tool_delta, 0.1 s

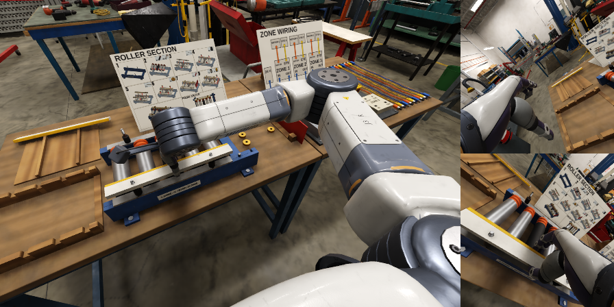R -156 418 350, -1 100 0, -45 -1 89, 33, tips 15 22 124, 24 69 126, 6 70 125, -10 43 56, -22 42 51. L -530 169 89, -19 91 38, 41 42 -81, 96, tips 15 12 123, 21 -106 124, 4 -106 125, -13 -107 122, -28 -104 102. Base. Camera 543, 0 72 69, 100 0 0

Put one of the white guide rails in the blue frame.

R500501504500500500485t501516496i499492498m500492497r500499500l500500500 L500500500 B500500500
